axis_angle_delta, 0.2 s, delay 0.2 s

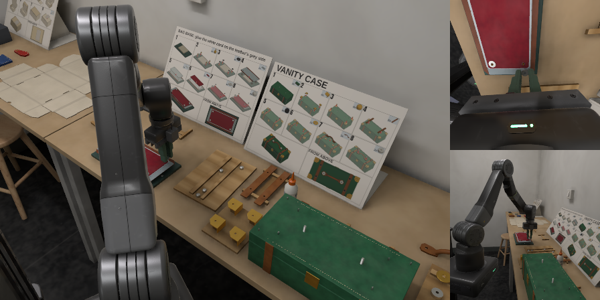R 289 459 58, 1 0 -100, 89 46 0, 15. Base. Camera 9 -428 834, 37 68 -64, 88 -48 0

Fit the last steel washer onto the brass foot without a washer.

position: -0.9 1.1 -0.8; rotation: 0.84 0.54 0.03 0.3; gripper: 1.2
